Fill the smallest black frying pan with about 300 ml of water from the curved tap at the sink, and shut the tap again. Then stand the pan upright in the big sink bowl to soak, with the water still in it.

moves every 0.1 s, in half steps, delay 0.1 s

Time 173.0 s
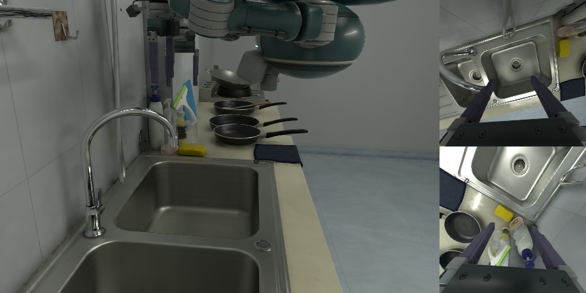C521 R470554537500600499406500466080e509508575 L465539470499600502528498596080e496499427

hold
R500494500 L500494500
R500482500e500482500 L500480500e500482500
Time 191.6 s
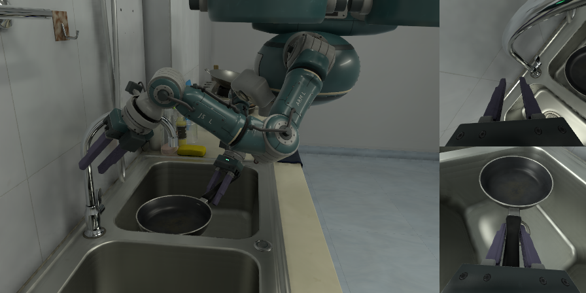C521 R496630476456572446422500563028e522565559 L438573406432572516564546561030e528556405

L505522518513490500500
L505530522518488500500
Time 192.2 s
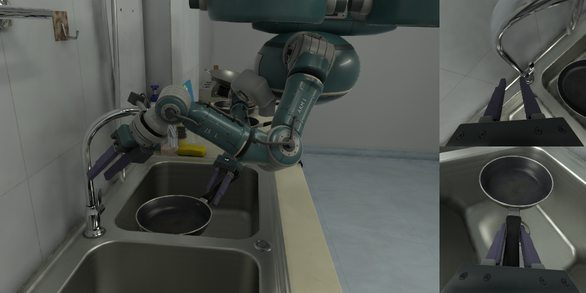C521 R496630476456572446422500563028e522565559 L440583414430568519554534577030e533565412

L509550540528480507500
L507550541527482509500
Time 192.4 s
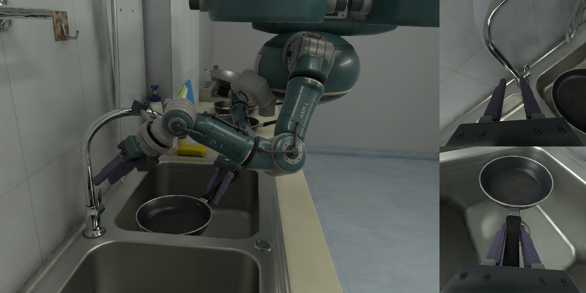C521 R496630476456572446422500563028e522565559 L440586416427566520549529582030e535567414

L502548541525482512500
L495544538521484512500
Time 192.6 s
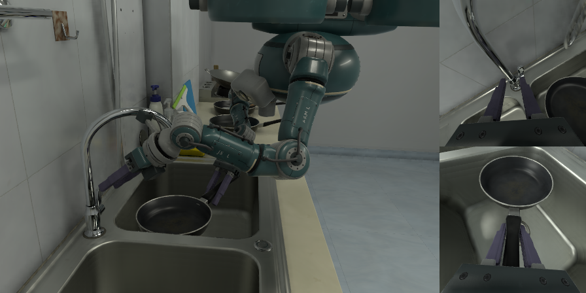C521 R496630476456572446422500563028e522565559 L441593422423560522542521588030e540574421

L480534532515488510500
L465522525509494504500
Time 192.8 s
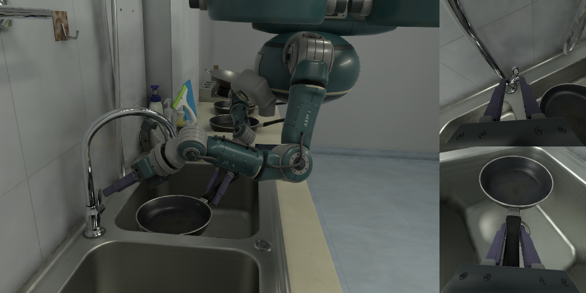C521 R496630476456572446422500563028e522565559 L441596424420556521537517591030e541575424

L458510517
L460506514
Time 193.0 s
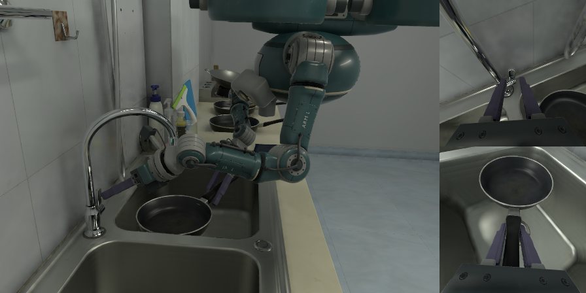C521 R496630476456572446422500563028e522565559 L438599427419554521534514593030e540576427

L466504510
L471502508
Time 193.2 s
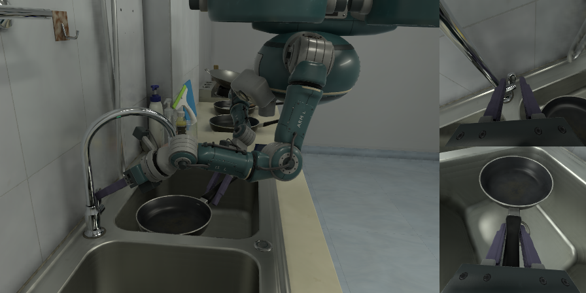C521 R496630476456572446422500563028e522565559 L434599429419554522534514593030e536576428

L483502503
hold
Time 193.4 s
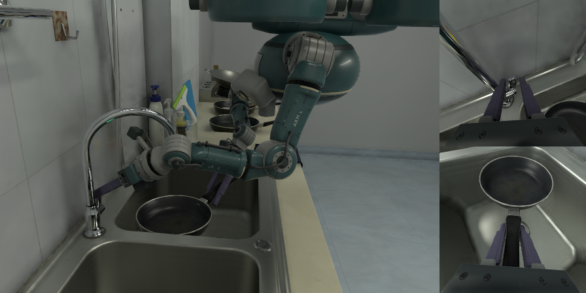C521 R496630476456572446422500563028e522565559 L430600430419554522534514593030e532575429

L500500500
L500500500500500500470
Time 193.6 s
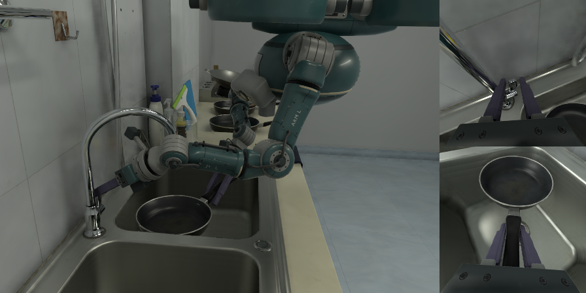C521 R496630476456572446422500563028e522565559 L430600430419554522534514593030e532575429

L500500500
hold
hold
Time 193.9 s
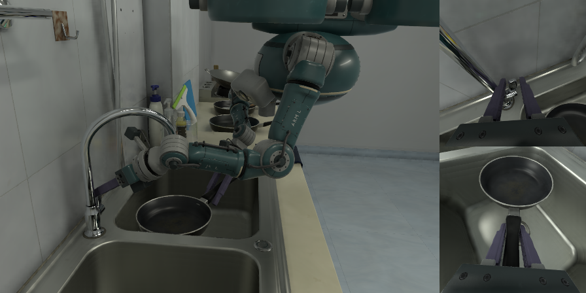C521 R496630476456572446422500563028e522565559 L430600430419554522534514593030e532575429

hold
hold
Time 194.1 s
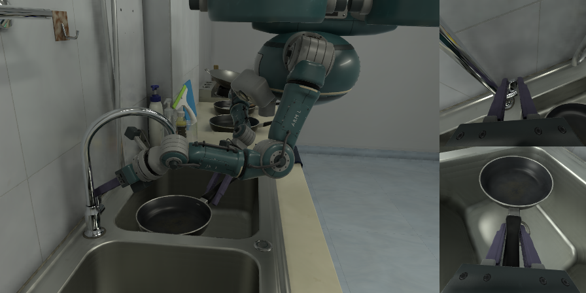C521 R496630476456572446422500563028e522565559 L430600429419554521534514593022e532575429

hold
hold
L504500502501500512500
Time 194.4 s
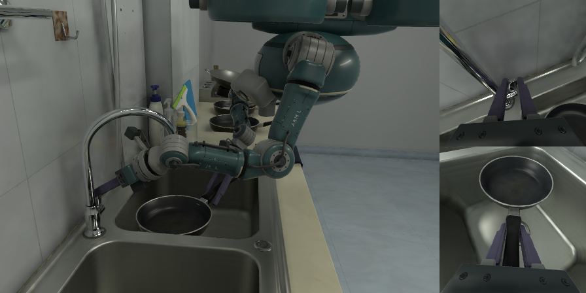C521 R496630476456572446422500563028e522565559 L430600429419554521534514593021e532575429

L506500501503500521500
L511500501503500530500
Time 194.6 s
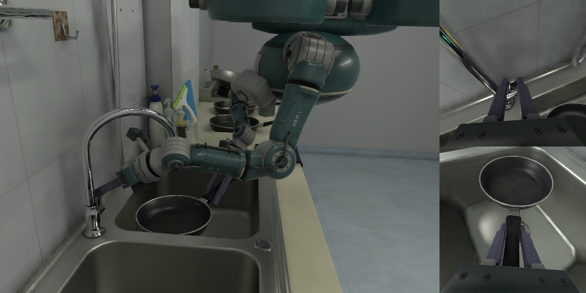C521 R496630476456572446422500563028e522565559 L430600429415547522533516593021e535576430

L513500502504500533500
L514500503503500535500
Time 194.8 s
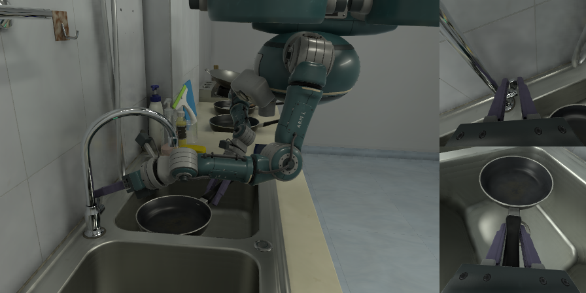C521 R496630476456572446422500563028e522565559 L431600429411539522531519593021e537577430

L515502501504500533500
L515504501504502533500
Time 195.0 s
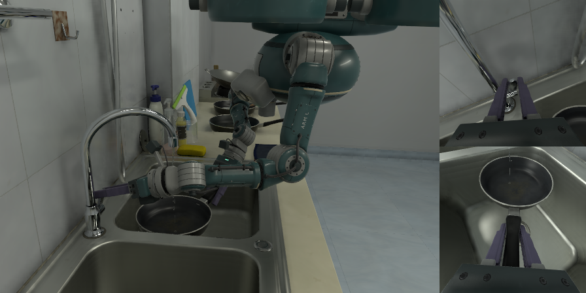C521 R495630476456572446422500563028e522565559 L433600429406524522528522593021e543578431

L516506499505502531500
L514506498504500529500
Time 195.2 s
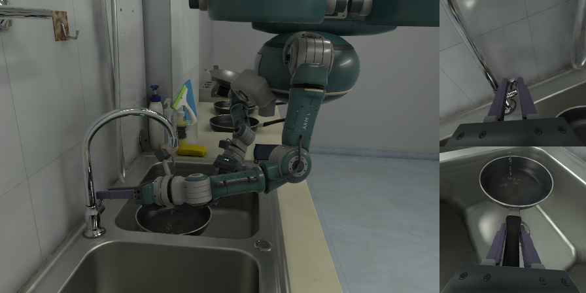C521 R495630476456572446422500563028e522565559 L434600429404515523526524594021e543579432

L512506499504500524500
L509506500503500517500
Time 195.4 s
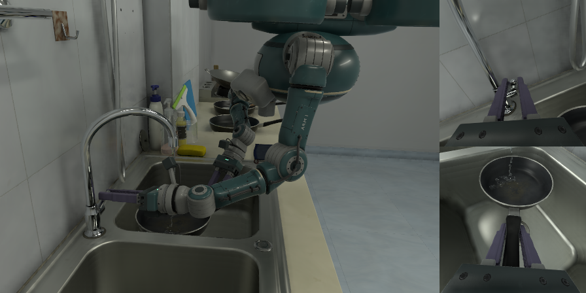C521 R495630476456572446422500563028e522565559 L435600429403503523523525594021e541580438

L507504499501500512500
hold
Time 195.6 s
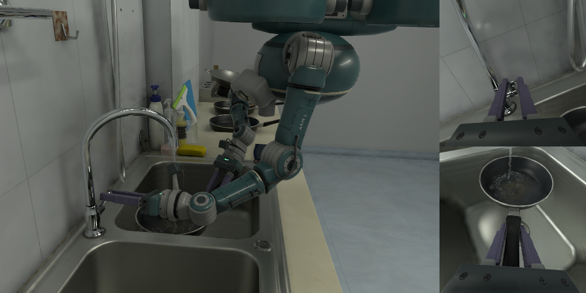C521 R495630476456572446422500563028e522565559 L435600429403498523521526594021e539579439

hold
hold
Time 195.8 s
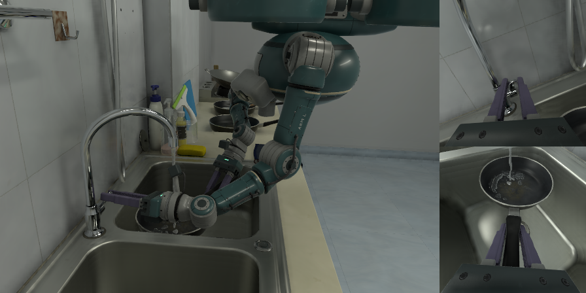C521 R495630476456572446422500563028e522565559 L436600429403497523521526594021e539579439

hold
hold
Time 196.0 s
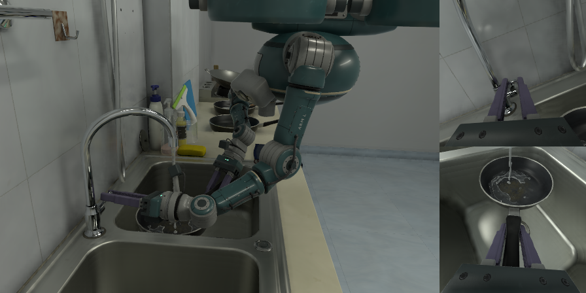C521 R495630476456572446422500563028e522565559 L436600429403497523521526594021e539579439

hold
hold
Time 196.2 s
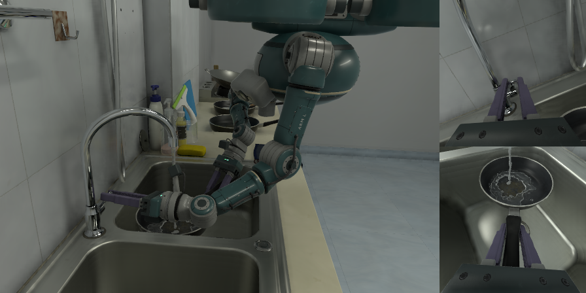C521 R495630476456572446422500563028e522565559 L436600429403497523521526594021e539579439

hold
hold
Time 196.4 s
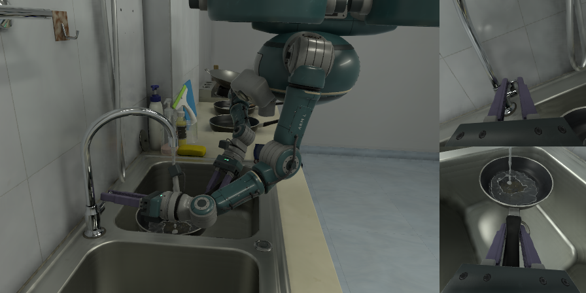C521 R495630476456572446422500563028e522565559 L436600429403497523521526594021e539579439

hold
R501496498496500503500
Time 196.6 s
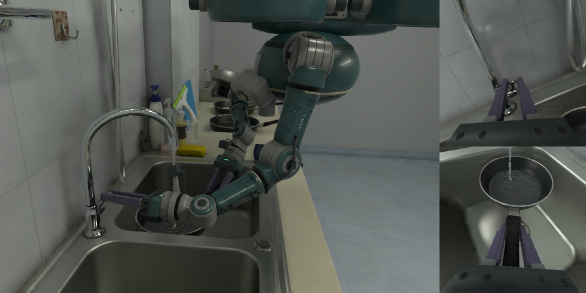C521 R495630476456572446422500563028e522565559 L436600429403497523521526594021e539579439

hold
hold
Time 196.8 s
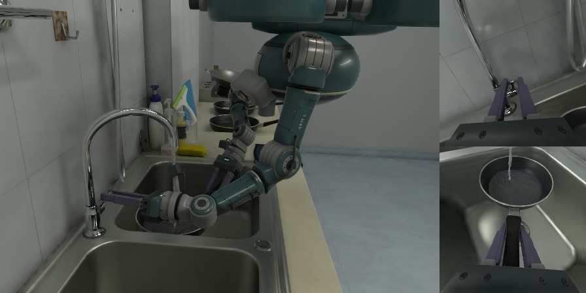C521 R495630476456572446422500563028e522565559 L436600429403497523521526594021e539579439

R500498500
hold
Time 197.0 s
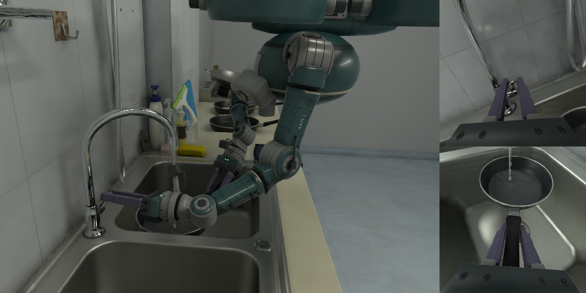C521 R496630476456572446422500563028e522565559 L436600429403497523521526594021e539579439

hold
hold
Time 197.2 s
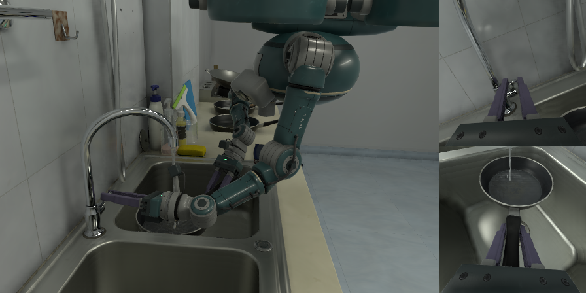C521 R495630476456572446422500563028e522565559 L436600429403497523521526594021e539579439

hold
hold
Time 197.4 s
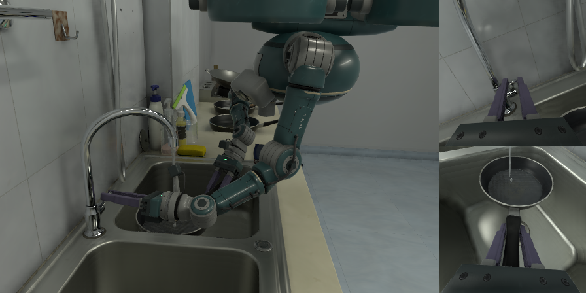C521 R495631476456572446422500563028e522565559 L436600429403497523521526594021e539579439

hold
hold
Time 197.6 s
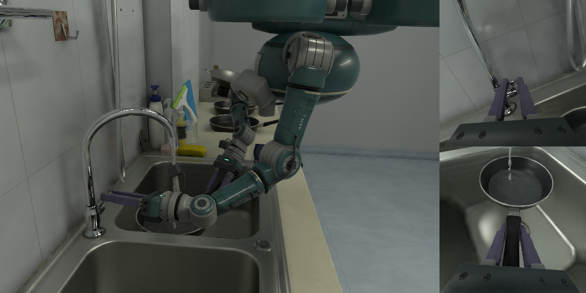C521 R495631476456572446422500563028e522565559 L436600429403497523521526594021e539579439

hold
hold
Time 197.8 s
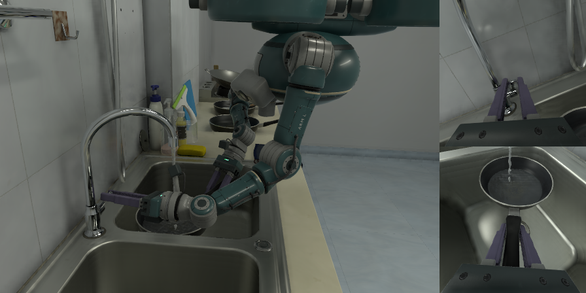C521 R495631476456572446422500563028e522565559 L436600429403497523521526594021e539579439

hold
hold
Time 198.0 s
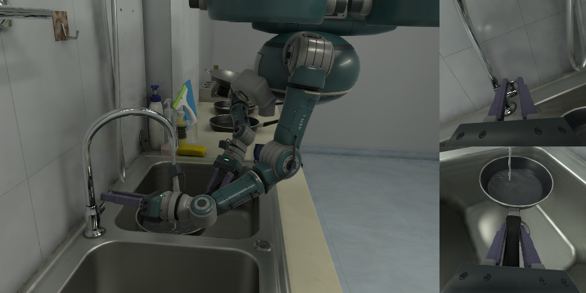C521 R495631476456572446422500563028e522565559 L436600429403497523521526594021e539579439

hold
hold
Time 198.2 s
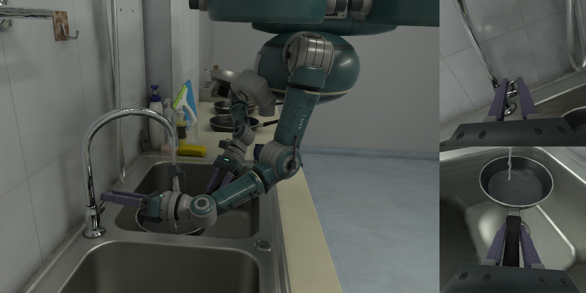C521 R495631476456572446422500563028e522565559 L436600429403497522521526594021e539579439

hold
hold
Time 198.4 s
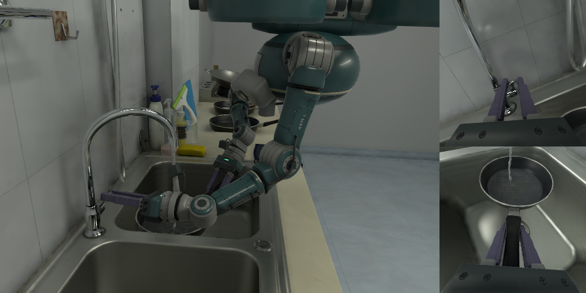C521 R495631476456572446422500563028e522565559 L436600429403497522521526594021e539579439

hold
hold
